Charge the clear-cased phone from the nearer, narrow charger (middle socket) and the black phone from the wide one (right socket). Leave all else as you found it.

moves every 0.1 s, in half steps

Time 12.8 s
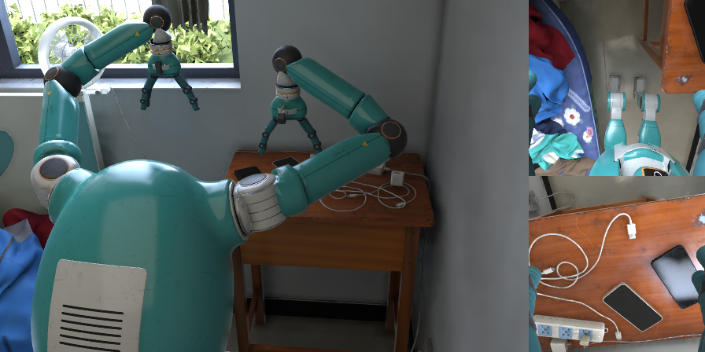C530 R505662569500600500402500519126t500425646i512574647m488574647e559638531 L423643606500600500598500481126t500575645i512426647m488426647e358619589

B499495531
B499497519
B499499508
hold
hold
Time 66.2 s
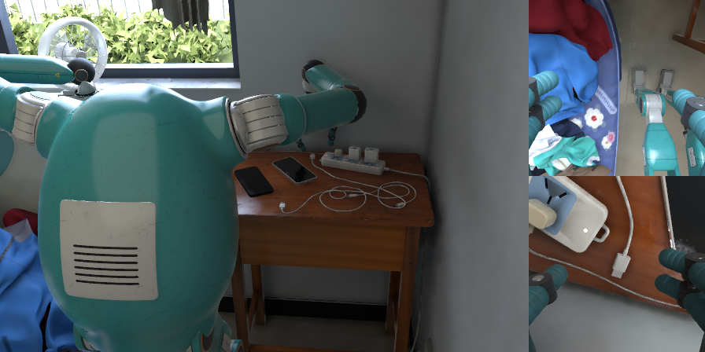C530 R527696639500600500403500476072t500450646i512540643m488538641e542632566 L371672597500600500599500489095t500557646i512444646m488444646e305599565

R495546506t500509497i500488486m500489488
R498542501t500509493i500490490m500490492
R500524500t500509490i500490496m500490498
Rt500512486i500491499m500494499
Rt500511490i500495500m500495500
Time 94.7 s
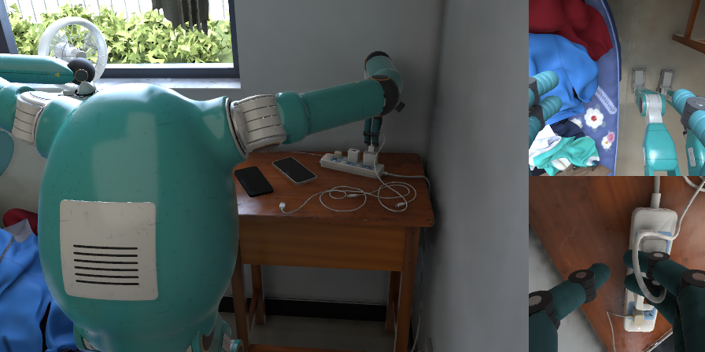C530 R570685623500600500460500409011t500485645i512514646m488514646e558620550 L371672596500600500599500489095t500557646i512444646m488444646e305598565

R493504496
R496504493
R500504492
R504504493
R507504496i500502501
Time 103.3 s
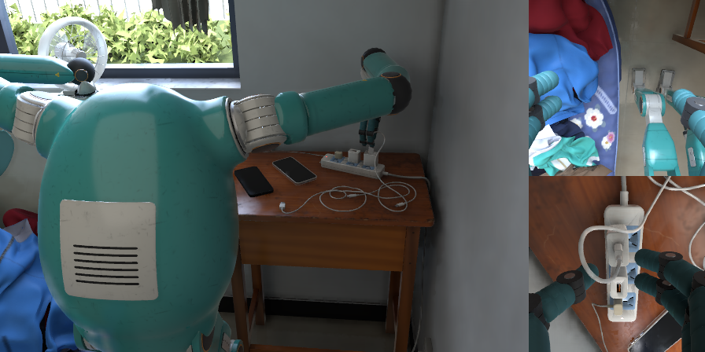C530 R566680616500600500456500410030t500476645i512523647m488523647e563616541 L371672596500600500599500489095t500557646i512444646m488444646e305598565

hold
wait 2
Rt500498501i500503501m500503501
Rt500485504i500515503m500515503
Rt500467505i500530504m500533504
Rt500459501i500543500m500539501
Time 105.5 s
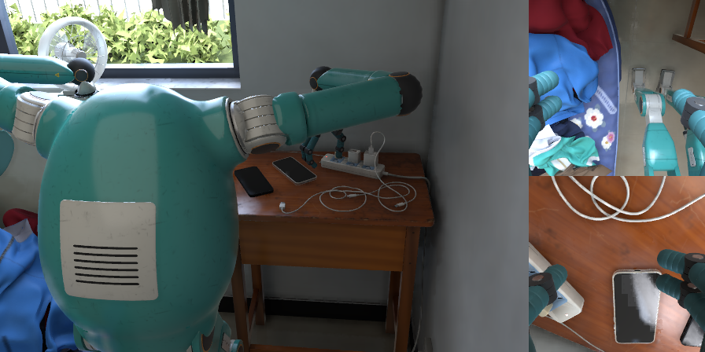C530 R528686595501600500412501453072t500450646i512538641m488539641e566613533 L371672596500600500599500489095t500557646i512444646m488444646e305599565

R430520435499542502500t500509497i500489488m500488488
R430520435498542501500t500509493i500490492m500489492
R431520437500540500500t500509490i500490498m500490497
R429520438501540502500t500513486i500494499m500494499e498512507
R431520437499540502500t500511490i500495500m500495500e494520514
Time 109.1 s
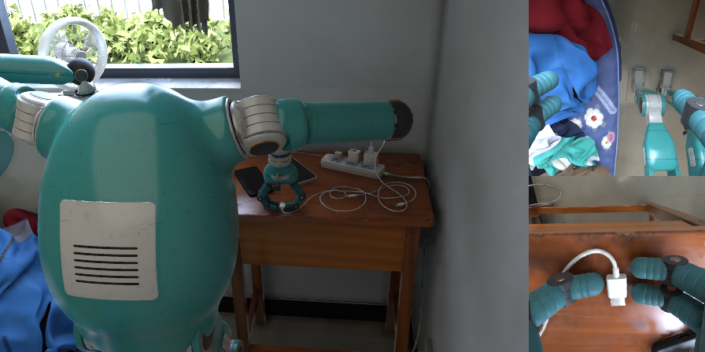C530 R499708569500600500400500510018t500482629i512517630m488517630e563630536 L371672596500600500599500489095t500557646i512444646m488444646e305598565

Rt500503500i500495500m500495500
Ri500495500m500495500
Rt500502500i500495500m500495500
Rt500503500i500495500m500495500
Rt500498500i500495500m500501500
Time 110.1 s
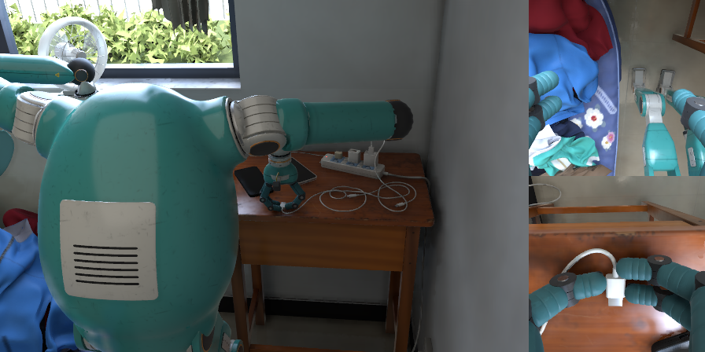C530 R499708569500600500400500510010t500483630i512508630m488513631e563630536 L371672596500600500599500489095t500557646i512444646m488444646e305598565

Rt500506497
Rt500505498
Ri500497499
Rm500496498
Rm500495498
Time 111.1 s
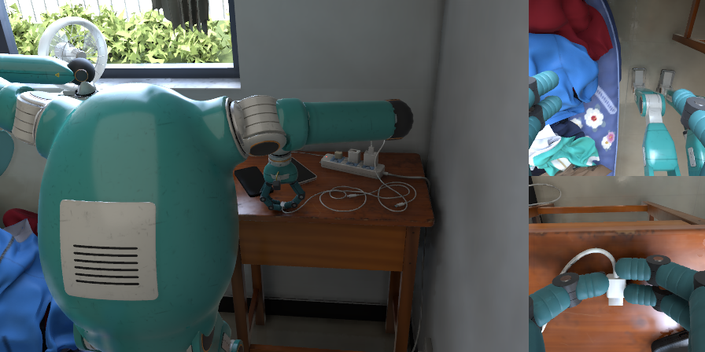C530 R499708569500600500400500510007t500485629i512507630m488512630e564630536 L371672596500600500599500489095t500557646i512444646m488444646e305598565

R500484500
R500484500
R500486500
R500486500
hold
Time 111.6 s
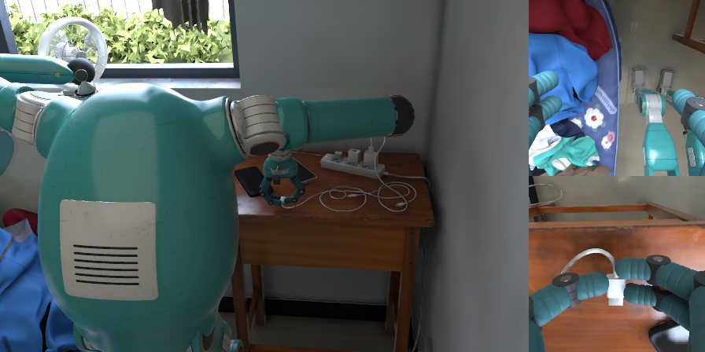C530 R499704569500600500400500510007t500485629i512507630m488512631e564627536 L371672596500600500599500489095t500557646i512444646m488444646e305598565

hold
R500500500
hold
R503494503
R518464518
R538432535500498500500
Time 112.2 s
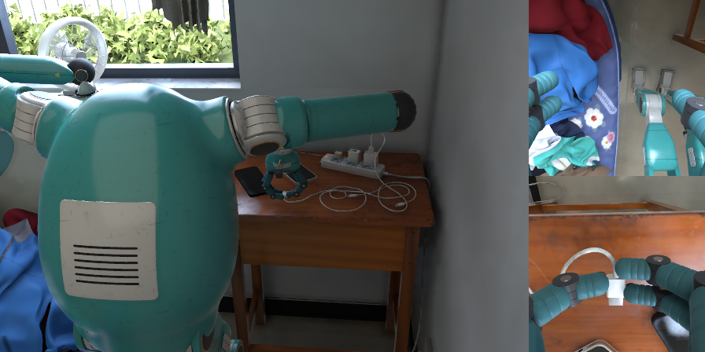C530 R502698572500600500400500509007t500485629i512507630m488512631e565624536 L371672596500600500599500489095t500557646i512444646m488444646e305598565

R549426546503492495500
R555434550505482490500
R561450557509468483500
R567462563513456473500
R570468566516450470500
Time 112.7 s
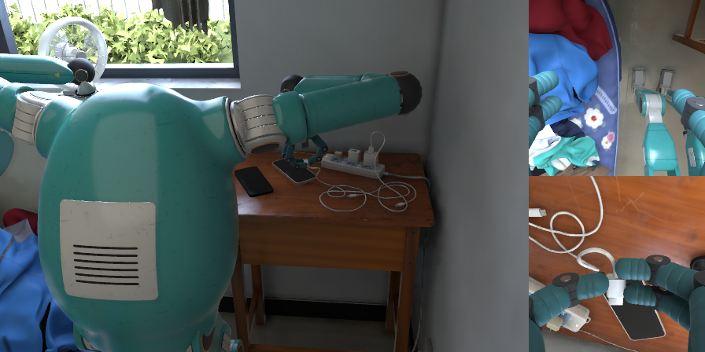C530 R519683588515598511403516482007t500485629i512507630m488512630e566613533 L371672596500600500599500489095t500557646i512444646m488444646e305598565

R568470565515448468500
R561476557512448465500
R554482548509446462500
R545488537506446456500t500505498
R536492529503448453500
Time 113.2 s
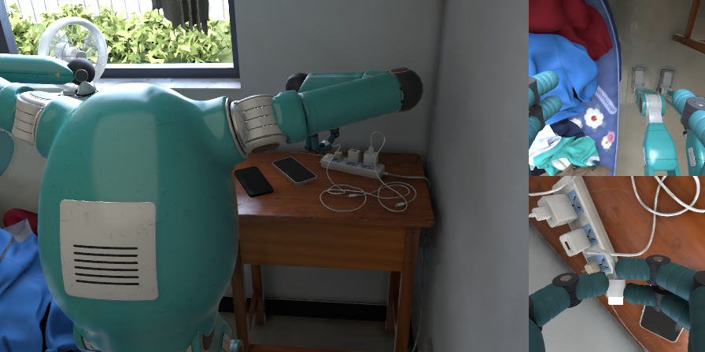C530 R535677602538587532436550442007t500485629i512507630m488512631e566611532 L371672596500600500599500489095t500557646i512444646m488444646e305598565

R531494526503448453500
R533494526503446453500
R532494524500446452500
R532496524500448452500
R530498522499452450500
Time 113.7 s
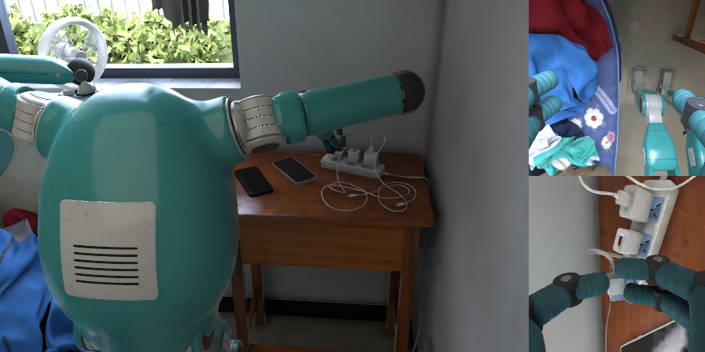C530 R544675609551566556498565424007t500486629i512507630m488512631e567611530 L371672596500600500599500489095t500557646i512444646m488444646e305598565

R527500519496456447500
R520504517495462443500e500512506
R515508514494466439500
R514510512492470438500
R516512510492470438500
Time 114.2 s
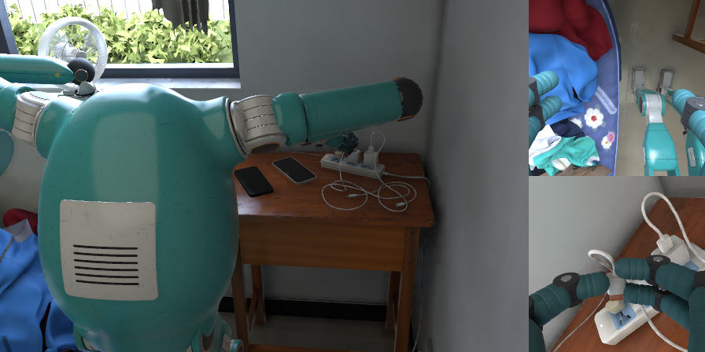C530 R549676613558542570552547429007t500486629i512507630m488512631e567616532 L371672596500600500599500489095t500557646i512444646m488444646e305599565

R514510510493468437500
R516510512493470437500
R514510512492472440500
R514512512492474446500
R512516511495480464500
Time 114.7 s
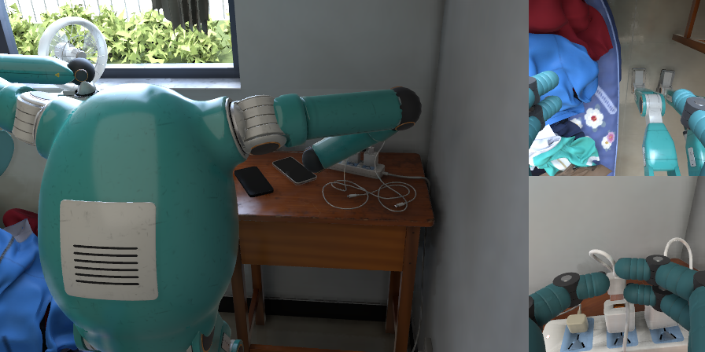C530 R554679617552513585586498448007t500486629i512507630m488512631e566621532 L371672596500600500599500489095t500557646i512444646m488444646e305599565

R507520510499490482500
R505522511
R505522511
hold
R502504501
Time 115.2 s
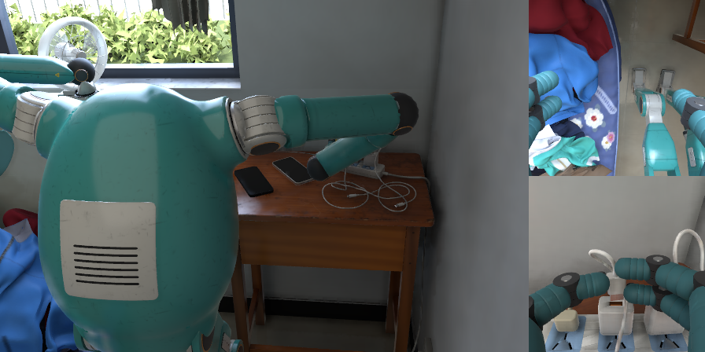C530 R555684620550511586587494450007t500486629i512507630m488512631e565625534 L371672596500600500599500489095t500557646i512444646m488444646e305599565

hold
R500500500
R500500500498500501500
R500502500495504504500
R499502502492510509500
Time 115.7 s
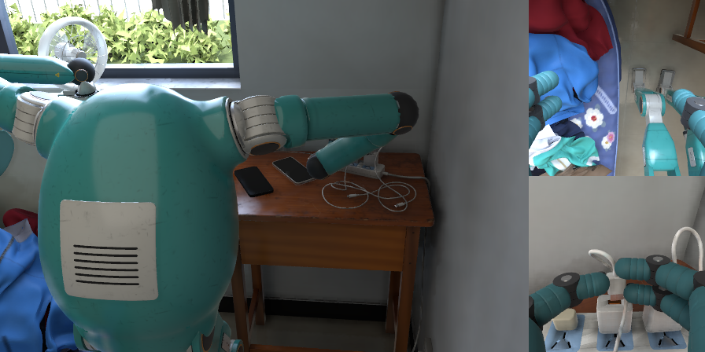C530 R555684620551513585586494449007t500486629i512507630m488512631e565625534 L371672596500600500599500489095t500557646i512444646m488444646e305599565

R499504504490512509500
R501504504492512509500
R500504500495508506500
hold
R500500500
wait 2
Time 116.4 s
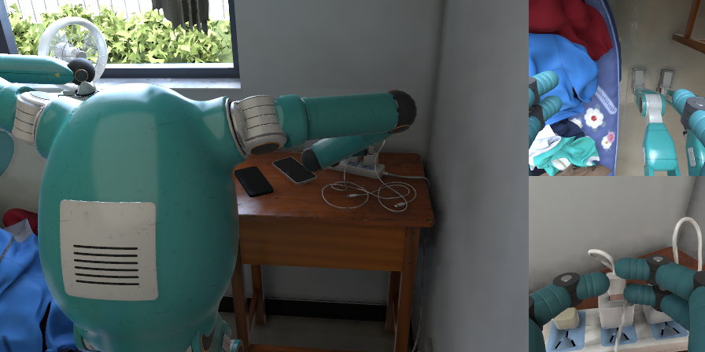C530 R555685620557521580582496443007t500486629i512507630m488512631e565624535 L371672596500600500599500489095t500557646i512444646m488444646e305599565

R501502502
R501504504
R501506504
R501504504
hold
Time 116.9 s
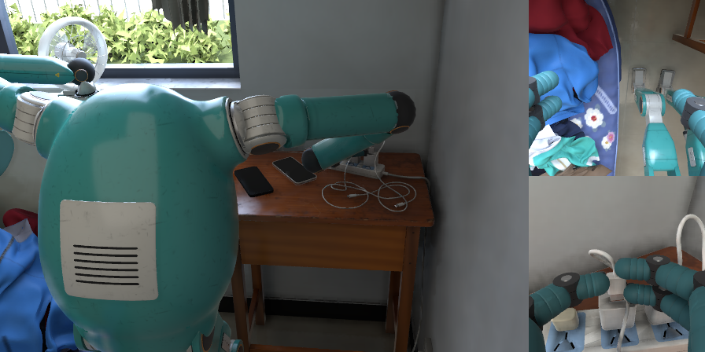C530 R555686621557521580582496443007t500486629i512507630m488512631e564625536 L371672596500600500599500489095t500557646i512444646m488444646e305599565

hold
R500500500
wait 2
R500504500e499496504
R500506500
R500504500
hold
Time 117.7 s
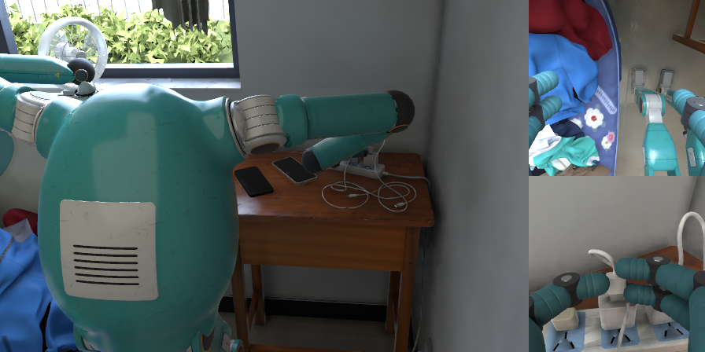C530 R555686621557521580582496443007t500486629i512507630m488512631e564625537 L371672596500600500599500489095t500557646i512444646m488444646e305599565

hold
R499506498
hold
R499506498
hold
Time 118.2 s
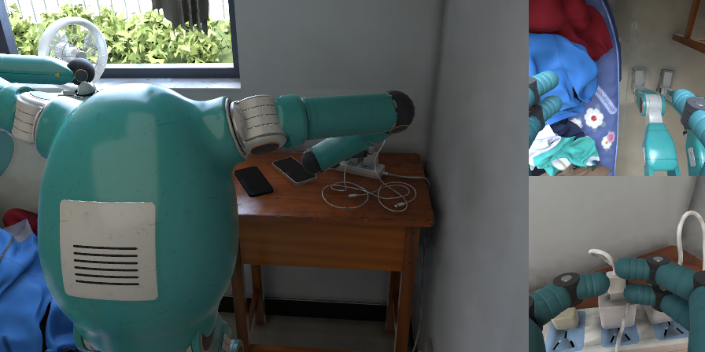C530 R555687621557520580582496443007t500486629i512507630m488512631e564625537 L371672596500600500599500489095t500557646i512444646m488444646e305599565

hold
R500506500t500509495i500493496m500491496
R498506501t500514491i500489493m500487493
R498506501501500502500t500517489i500487492m500485491
R498506501502500506500m500484491
R500506500502500508500i500488492
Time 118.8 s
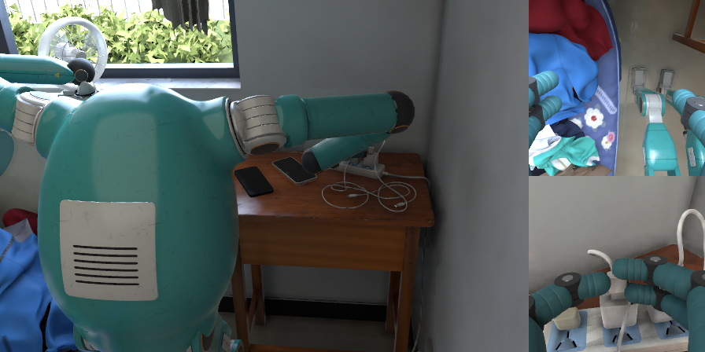C530 R555687621556521580582499443005t500487630i512505630m488513631e564625537 L371672596500600500599500489095t500557646i512444646m488444646e305599565

R500508500504502505500i500488492
R499506498t500517488
R496506495501500502500
R499508496
R501508498
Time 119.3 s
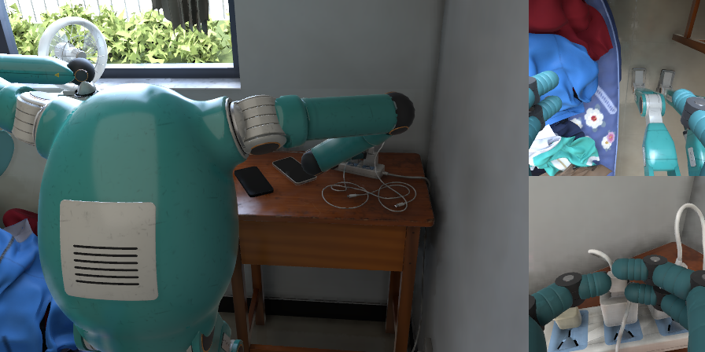C530 R555687621556520580582502442005t500487630i512505630m488513632e564626537 L371672596500600500599500489095t500557646i512444646m488444646e305599565

R504510499
R504510501
R501512502
R499512502
R499512502
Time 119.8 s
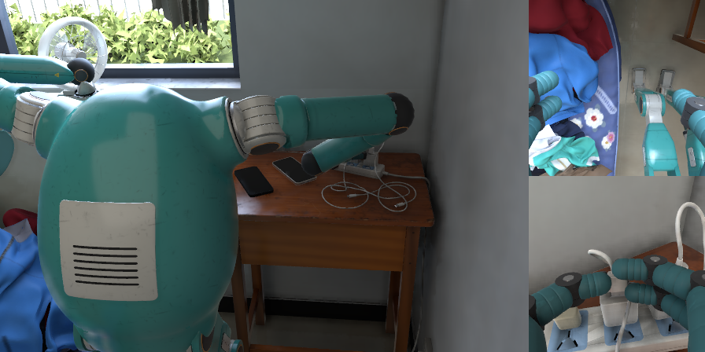C530 R555687621557520580581502442005t500487630i512505630m488513632e564626537 L371672596500600500599500489095t500557646i512444646m488444646e305599565

R496514501
hold
R496514499
R497514497
R498514494
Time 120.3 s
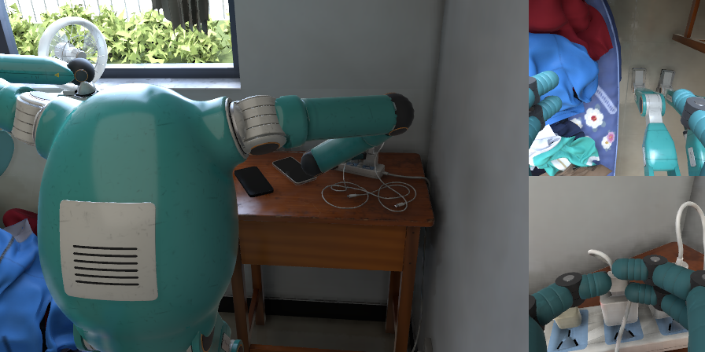C530 R555688621557520580581501442005t500487630i512505630m488513632e564627537 L371672596500600500599500489095t500557646i512444646m488444646e305599565

R501512496
R501512498
R502512499
R502512501
hold
R500512500
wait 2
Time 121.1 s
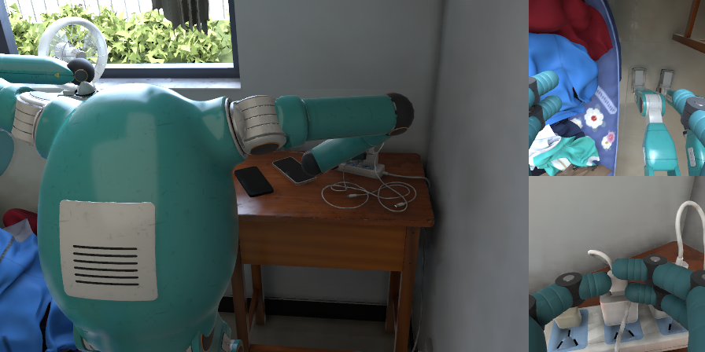C530 R555688621556520580582502442005t500487630i512505630m488513632e564627537 L371672596500600500599500489095t500557646i512444646m488444646e305599565

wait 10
R500506500
R502500501m500483490
Rt500510493i500495496m500488493
Rt500499498i500508500m500500497
R500500500t500490501i500517501m500509499
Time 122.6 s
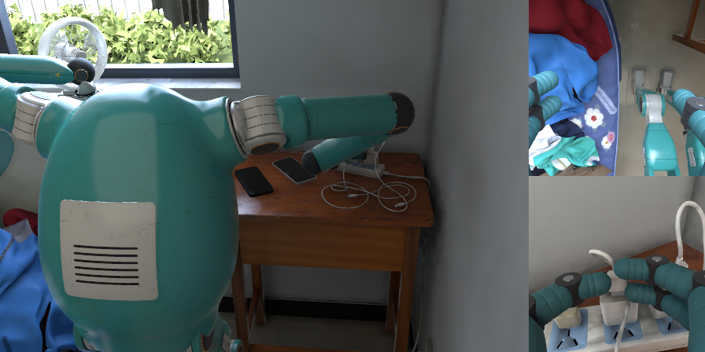C530 R555688621556521580582501442006t500487629i512507630m488513632e564626537 L371672596500600500599500489095t500557646i512444646m488444646e305599565

R500500500t500488500i500517501m500510499
Rt500489501m500509500
Rt500495500i500505500m500504500
Rt500499500
Rt500501500
hold
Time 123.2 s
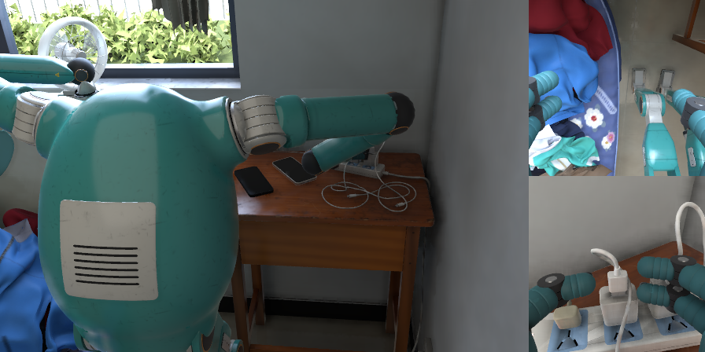C530 R555687621556521580582502442030t500475629i512523631m488523631e564626537 L371672596500600500599500489095t500557646i512444646m488444646e305598565

hold
R500500500
R499498498
R492492486
R484488476499502502500
R485486477497510511500
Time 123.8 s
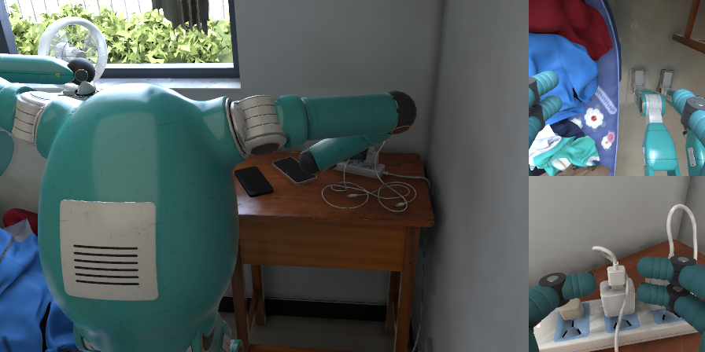C530 R553686617557523579580503441030t500476630i512523631m488523631e565625535 L371672596500600500599500489095t500557646i512444646m488444646e305599565

R490484486494520523500
R495482497491530534500
R497482505491538545500
R500484506490540549500
R500484508488540550500
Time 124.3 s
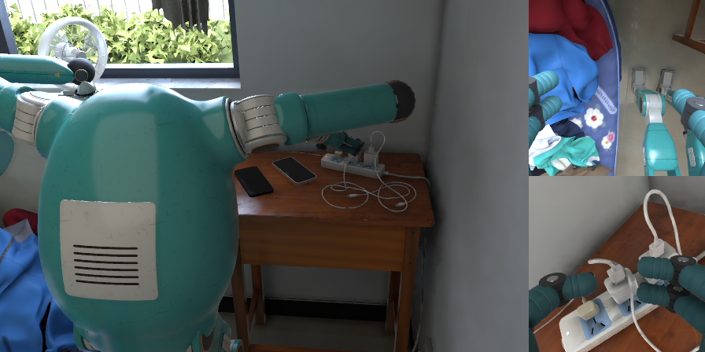C530 R553682617565548559557521420030t500476630i512523631m488523631e564620538 L371672596500600500599500489095t500557646i512444646m488444646e305599565

R500482508488542550500
R500482506488542550500
R502484508486542550500
R502484508486542550500
R502484508488540550500
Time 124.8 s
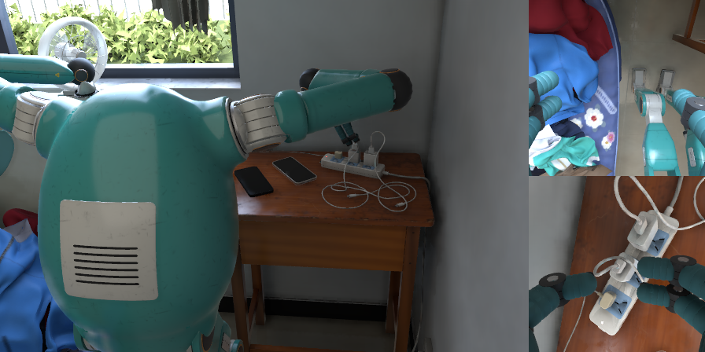C530 R553677618548584524503525403030t500476630i512523631m488523631e563614541 L371672596500600500599500489095t500557646i512444646m488444646e305599565

R504484507488540550500e495484510
R506486506488542550500
R507490508488542550500
R511496509488540550500
R512496511491538547500
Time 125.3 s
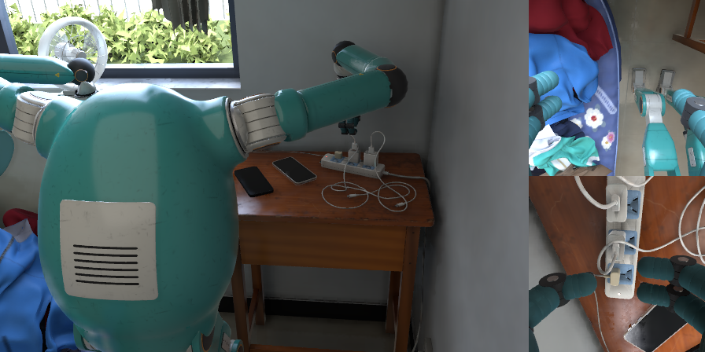C530 R554675620508600502458505410030t500476630i512523631m488523631e561613545 L371672596500600500599500489095t500557646i512444646m488444646e305598565

R508498506494524529500
hold
hold
hold
hold
Rt500494506i500506506m500506506
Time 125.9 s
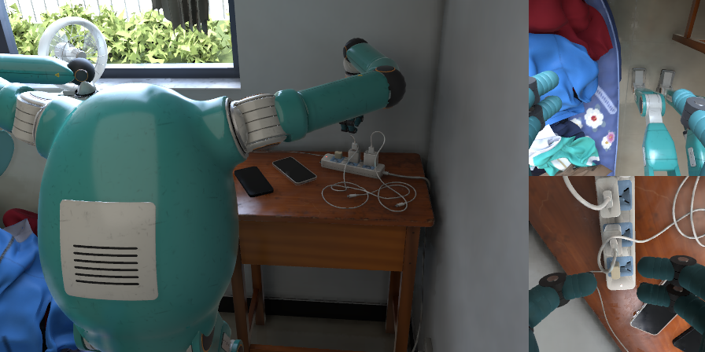C530 R554674621500600500451500413030t500476630i512523631m488523631e560614546 L371672596500600500599500489095t500557646i512444646m488444646e305598565

Rt500480515i500521515m500522515
Rt500461516i500539516m500539516
Rt500462510i500542509m500542509
Rt500470502
Rt500484498i500514498m500514498
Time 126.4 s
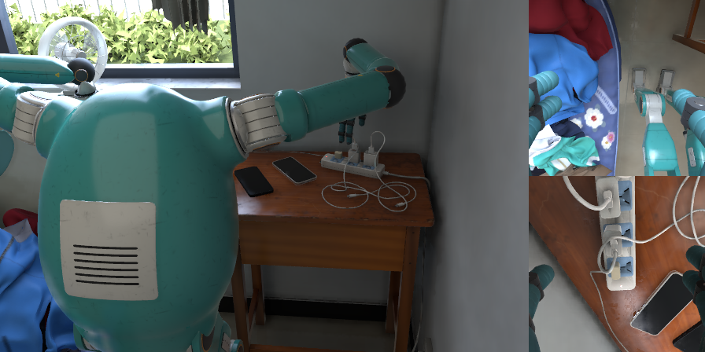C530 R554675621500600500452500413120t500432647i512569647m488569647e560614546 L371672596500600500599500489095t500557646i512444646m488444646e305598565

Ri500505499m500505499
hold
Rt500504500i500495500m500496500
R502500501t500513500i500487500m500488500
R505502503i500488500m500488500
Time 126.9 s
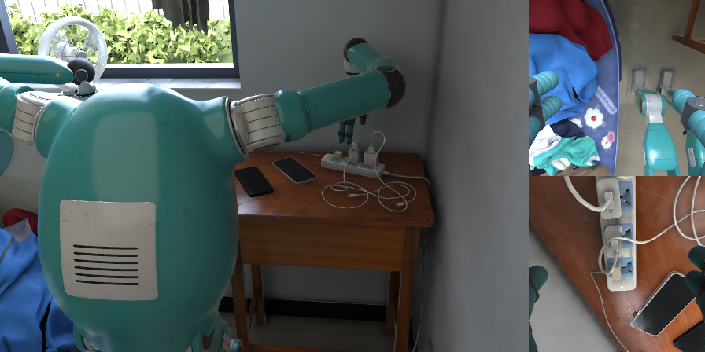C530 R555675621500600500451500413114t500434646i512565647m488565647e560614546 L371672596500600500599500489095t500557646i512444646m488444646e305598565

R503504503t500510500i500489500m500489500
R501504502t500506500i500489500m500489500
R500506500t500505500i500489500m500489500
R500506500t500505500i500489500m500489500
R502508499t500506500i500489500m500489500
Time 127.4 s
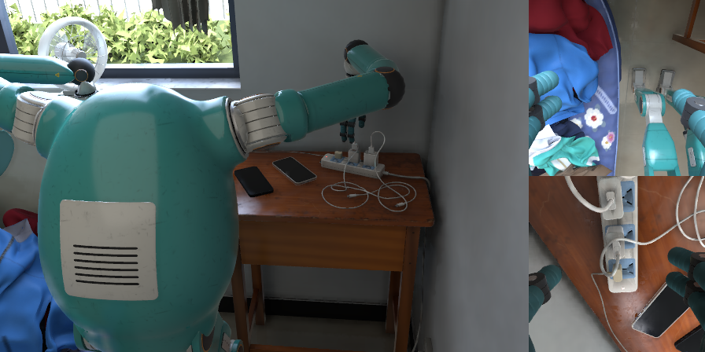C530 R555676621500600500452500413088t500444646i512549647m488549647e560615547 L371672596500600500599500489095t500557646i512444646m488444646e305598565

R504510499t500507500i500488500m500488500
R504512499t500508500i500488500m500488500
R502512499t500509500i500488500m500488500
R500514500t500509500i500488500m500488500
R500516500t500509500i500488500m500488500
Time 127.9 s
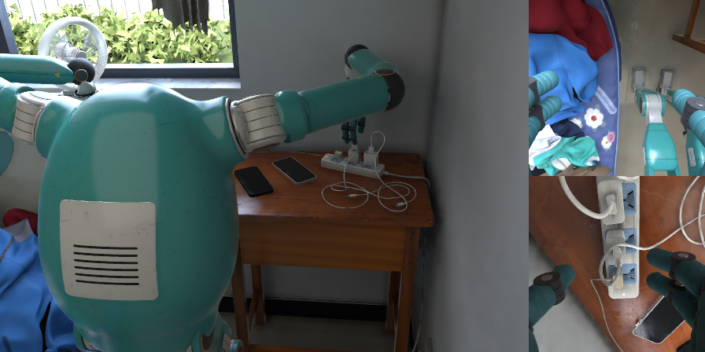C530 R556679621500600500452500413061t500455646i512533647m488533647e560616546 L371672596500600500599500489095t500557646i512444646m488444646e305598565

R500514500t500509500i500488500m500488500
R500512500t500512500i500487500m500487500
Rt500512500i500487500m500487500
R500502500t500513500i500494500m500494500
Rt500513499i500494499m500494499
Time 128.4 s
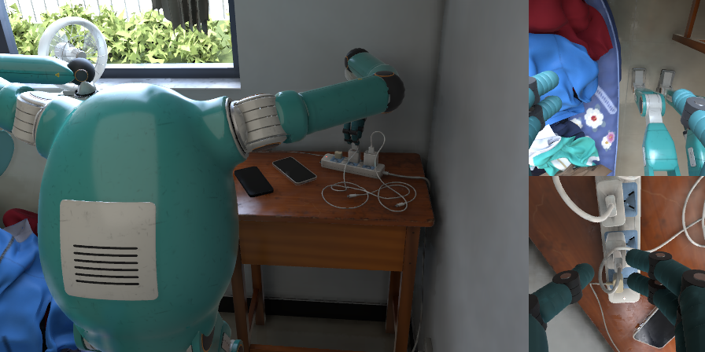C530 R556682621500600500452500413027t500472646i512516647m488516647e560617547 L371672596500600500599500489095t500557646i512444646m488444646e305598565

Rt500514499
Rt500504499i500496499m500496499
Rt500510496i500490497m500489497
Rt500501500i500499500m500499500
Rt500510497i500495498m500495498
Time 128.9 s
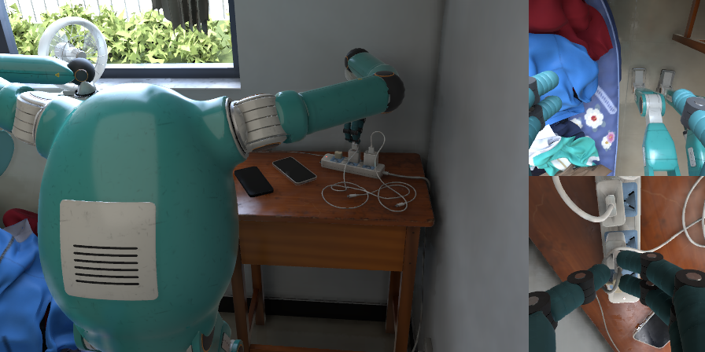C530 R556682621500600500452500413006t500486644i512509645m488509645e560617547 L371672596500600500599500489095t500557646i512444646m488444646e305598565

Rt500499502i500499502m500499502
Rt500501501
R499502498t500500502i500498501m500498501
Rt500503501i500496500m500496500
R500500500t500504501i500497500
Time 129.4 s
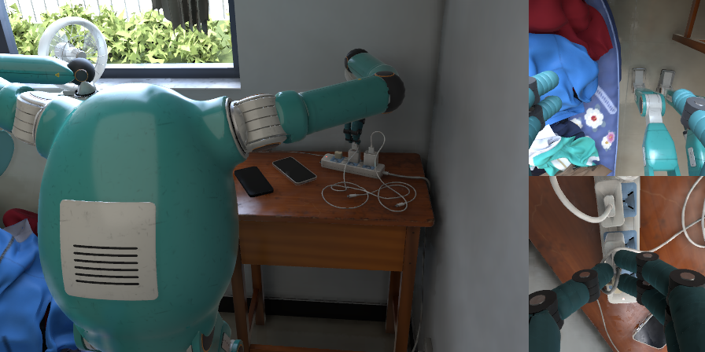C530 R556682621500600500452500413000t500489645i512505647m488506647e560617546 L371672596500600500599500489095t500557646i512444646m488444646e305598565

Rt500504500
Rt500505500
R500502500t500506497i500495498m500495498
R498504501t500514493i500488495m500488495
R498506501t500522486i500481490m500481490
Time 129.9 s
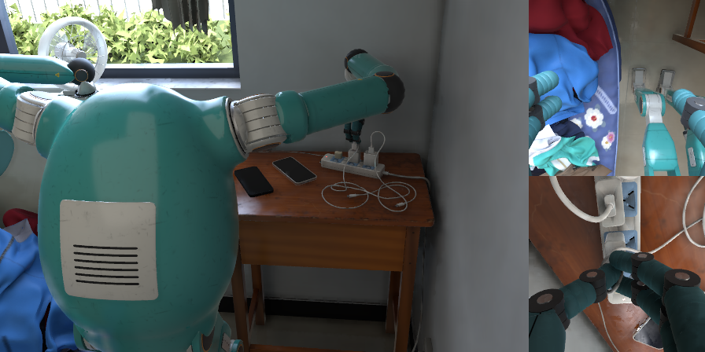C530 R555682621500600500452500413000t500494644i512502646m488501646e560617546 L371672596500600500599500489095t500557646i512444646m488444646e305598565

R500508500t500524484i500479488m500481489
R500508500t500522486i500481489
R500508500
R500510500
R501512502
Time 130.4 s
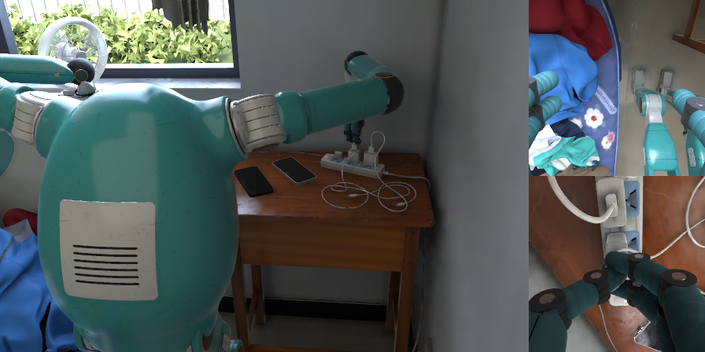C530 R556684621500600500451500413000t500498642i512498644m488497643e560618547 L371672596500600500599500489095t500557646i512444646m488444646e305598565

R501516502
R499516502m500486492
R498514501t500517490i500487493m500488494
R496514499t500513493i500490495m500491495
R495514497t500509495i500494497m500494497
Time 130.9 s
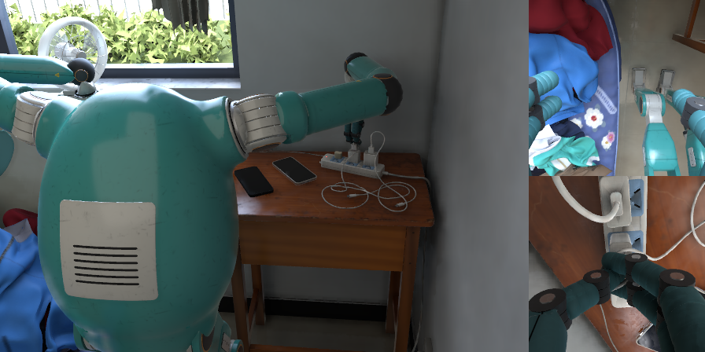C530 R556685622500600500451500413000t500498642i512496643m488497644e559619548 L371672596500600500599500489095t500557646i512444646m488444646e305598565

R494514495t500506498i500497499m500497499
R496514493t500506498i500498499
R498514492t500507497i500497499
R500516494t500509496i500496499m500495498
R503518495t500510495i500495498
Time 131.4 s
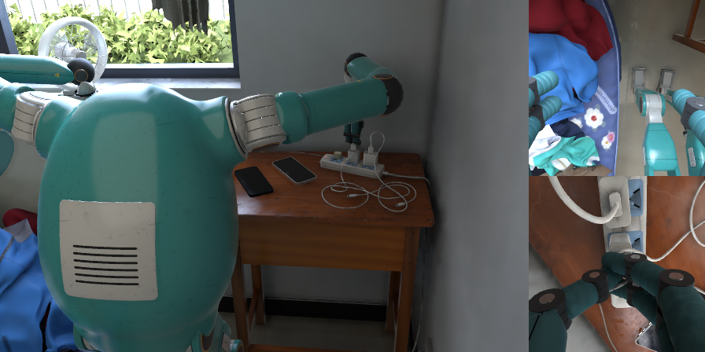C530 R555685622500600501452501413000t500497643i512496644m488497644e560619547 L371672596500600500599500489095t500557646i512444646m488444646e305598565

R503520497m500494497
R501522498t500512494i500494497m500493497
R501522498i500493496
R499522498t500513493m500493496
R496522499t500514492i500492496m500493496
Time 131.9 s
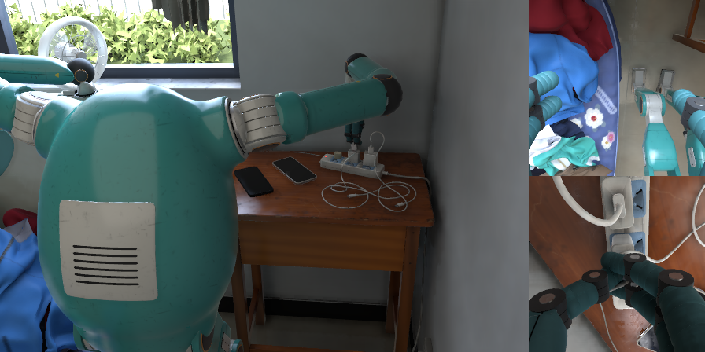C530 R556685622500600501451501413000t500497643i512496643m488495643e559619548 L371672596500600500599500489095t500557646i512444646m488444646e305598565

R495522497m500492496
R494520495t500515492i500492496m500492496
R494518494t500516491i500491495
R496518493m500492495
R498518494t500517490i500490494m500491495
R500518494t500518490
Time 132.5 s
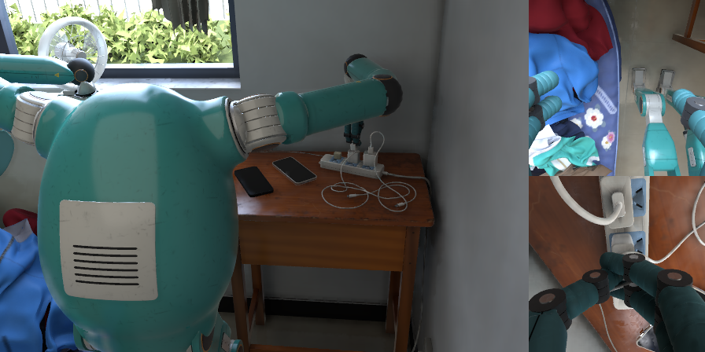C530 R555686622500600501451501413000t500498643i512495643m488494642e559619548 L371672596500600500599500489095t500557646i512444646m488444646e305598565

Rt500518489i500489494m500490495
Rt500519488i500489493m500490494
Ri500488493m500489494
R499516496t500518489i500489493m500490494
R501510498t500513493i500493496m500494497
R502502499t500509496i500496498m500497499
R502496499t500507497i500498499m500499500
R501490498t500505498i500498499m500499500
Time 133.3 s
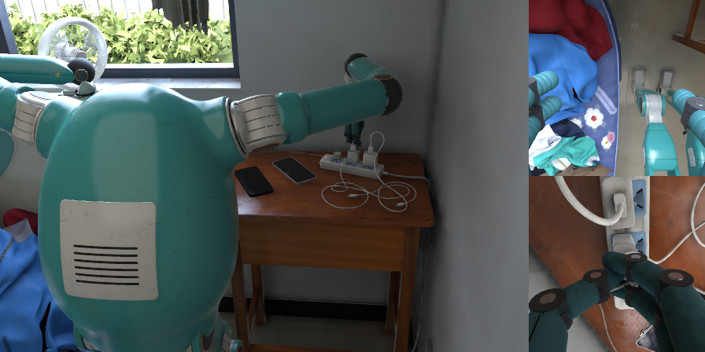C530 R556686622500600500452500413000t500498643i512497644m488495643e559619548 L371672596500600500599500489095t500557646i512444646m488444646e305598565

R499486496t500500499i500503500m500504501
R499486496t500491501i500512501m500513502
R499486496t500485502i500516501m500519502
R496488495t500483503i500517502m500519502
Rt500484504m500520503
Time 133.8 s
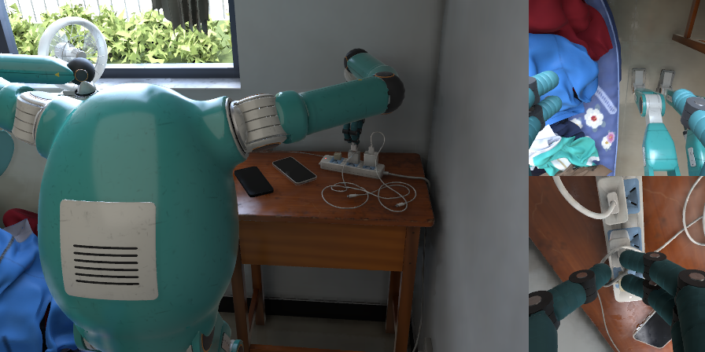C530 R555682621500600500452500413007t500487644i512510645m488511645e560618546 L371672596500600500599500489095t500557646i512444646m488444646e305598565

R499498496t500494501m500510501
Rt500499501m500502501
Rt500501500
Rm500497500
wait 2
R500506500500494500500
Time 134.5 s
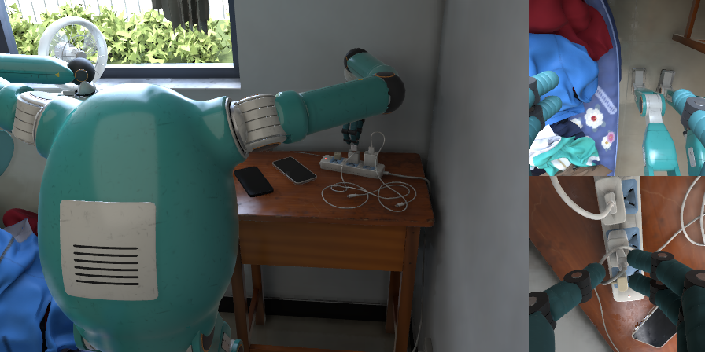C530 R555681621500600500452500413018t500481646i512516646m488517647e560617546 L371672596500600500599500489095t500557646i512444646m488444646e305598565

R502510499500488500500
R502510499
R500506500
R501504502
hold
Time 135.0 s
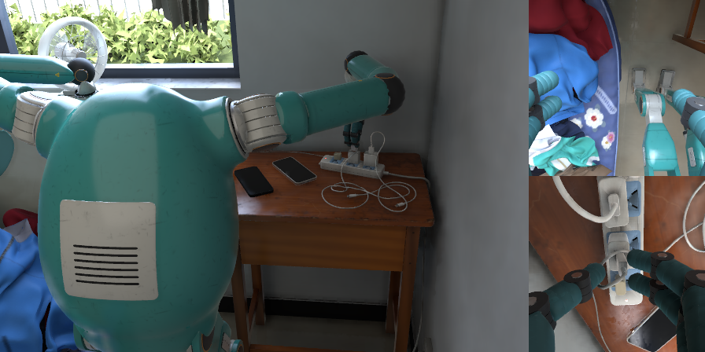C530 R555683621500600500456500410018t500481646i512516646m488517647e560618546 L371672596500600500599500489095t500557646i512444646m488444646e305598565

Rt500503499i500499500m500498499
Rt500510497i500493498m500493498
Rt500503499i500499499m500498499
Rt500509497i500493498m500493498
Rt500498501i500500501m500500501
